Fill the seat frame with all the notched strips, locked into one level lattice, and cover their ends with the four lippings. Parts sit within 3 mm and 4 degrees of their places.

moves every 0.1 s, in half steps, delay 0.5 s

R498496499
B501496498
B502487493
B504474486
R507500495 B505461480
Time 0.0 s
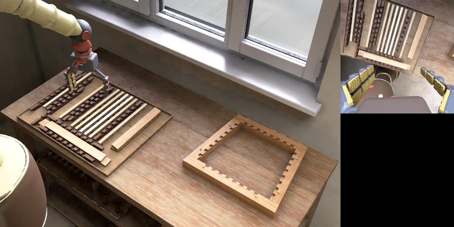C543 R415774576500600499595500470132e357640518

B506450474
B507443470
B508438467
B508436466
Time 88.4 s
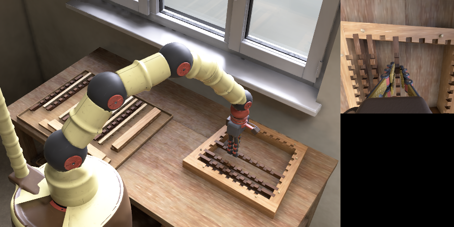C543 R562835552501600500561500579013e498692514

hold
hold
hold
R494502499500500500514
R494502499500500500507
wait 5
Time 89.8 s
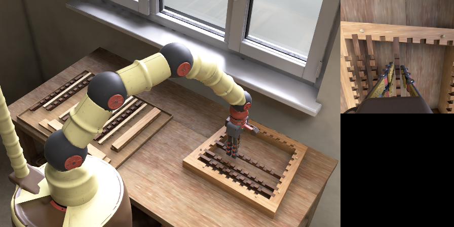C543 R561836552501600500561499580020e498692514

R498474499
R498460499
R493452500
R482440508500496500500
R466438519500492500500
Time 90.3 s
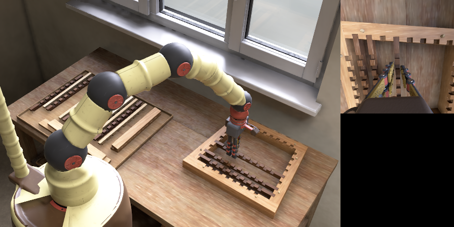C543 R561836551501600500561499579020e498692514

R440456535499486502500
R417480544499480502500
R406494547499478502500
R407494545500478500500
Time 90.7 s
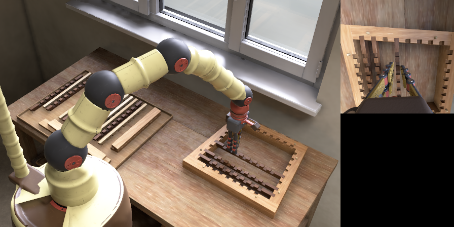C543 R561828552502600500560499580020e496687512

R409494545502480501500
R409496545502480501500
R408496546499478502500
R407498545499478502500
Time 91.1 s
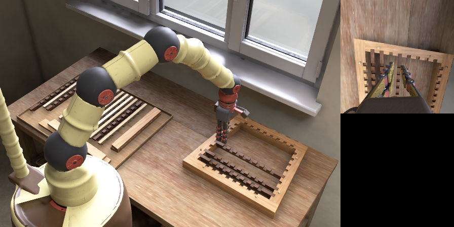C543 R547821559501600500551500586020e488679515

R407498545502478501500
R409496542502478501500
R411496541501478503500
R415496543501478503500
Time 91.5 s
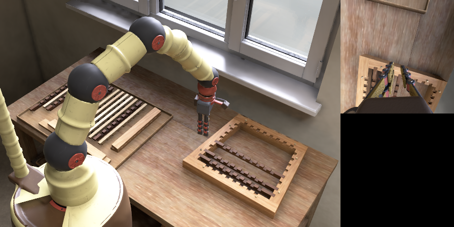C543 R528820569502600500537499593020e478674520

R413498542499480502500
R412498544500480500500
R409498545502478501500
R408496546502478501500
